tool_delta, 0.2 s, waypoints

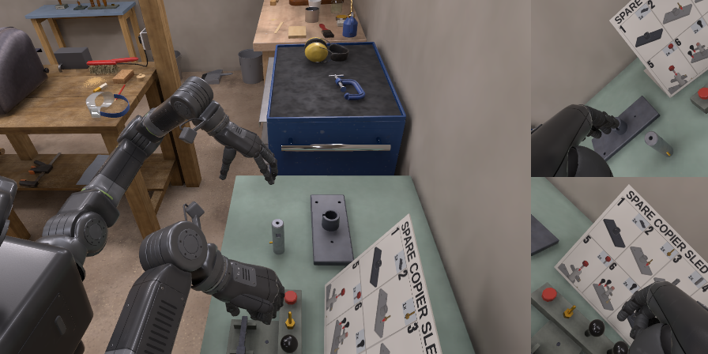R -48 591 355, -1 100 2, 100 1 9, 38, tips 15 10 124, 16 81 125, 6 43 75, -10 40 66, -21 39 60. L -75 558 677, 0 100 0, -99 0 16, 96, tips 15 12 123, 21 -106 124, 4 -106 125, -13 -107 122, -28 -104 102. Base. Camera 1617, -4 64 77, 100 6 0

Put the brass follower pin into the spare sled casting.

R525531540499501480485t500511500i500488500m500500500r500500499l501500500 L500500500 B500500500
